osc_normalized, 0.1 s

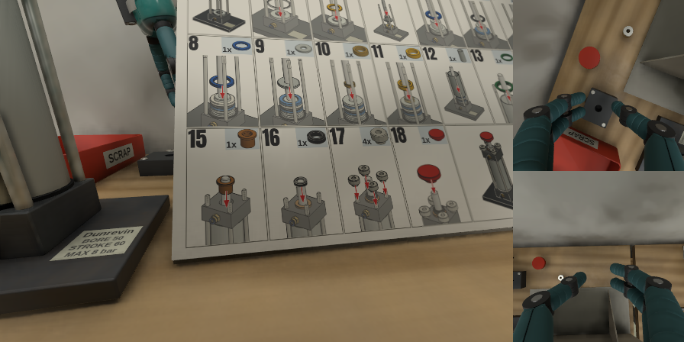R 575 -278 265, 34 0 -94, 1 -100 1, 33, tips 0 -26 145, 12 24 146, -12 24 146. L 543 53 120, 15 -19 -97, -95 -31 -9, 36, tips 0 27 146, 12 -26 146, -12 -26 147. Base. Head -9 17. Camera 187 -14 100, 94 -14 -30, -15 -99 0

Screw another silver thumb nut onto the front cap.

[0.000, 0.000, 0.000, 0.000, 0.000, 0.000, 0.48, 0.000, 0.000, 0.000, 0.000, 0.000, 0.000, 0.000, 0.000, 0.000, 0.015, -0.090, -0.015, -0.066, -0.026, -0.138, 0.43, 0.000, 0.000, 0.000, 0.000, 0.000, 0.000, 0.000, 0.000, 0.000, 0.000, 0.000, 0.000, 0.000, 0.000]
